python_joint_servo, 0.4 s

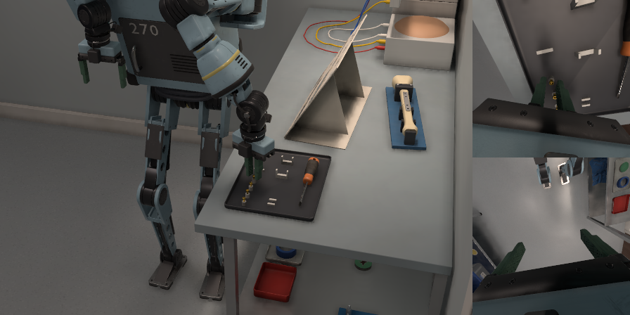R joints 169 -1 -147 139 -39 22 -112, 278 -111 203, 0 0 -100, 0 100 0, 110. L joints 125 -14 145 112 87 38 70, 389 376 36, -1 0 -100, 41 91 0, 20. Torso joints 481. Base. Camera 1792 782 1060, -79 -26 -55, -29 96 -2
right.servo_j([2.949, -0.013, -2.562, 2.422, -0.684, 0.389, -1.963])
right.gripper.move(0.110)
left.servo_j([2.186, -0.248, 2.524, 1.950, 1.510, 0.656, 1.220])
left.gripper.move(0.020)
torso.move(0.481)
base.move(0.000, 0.000, 0.000)

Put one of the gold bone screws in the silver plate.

left.servo_j([2.184, -0.247, 2.525, 1.950, 1.512, 0.655, 1.218])
left.gripper.move(0.000)
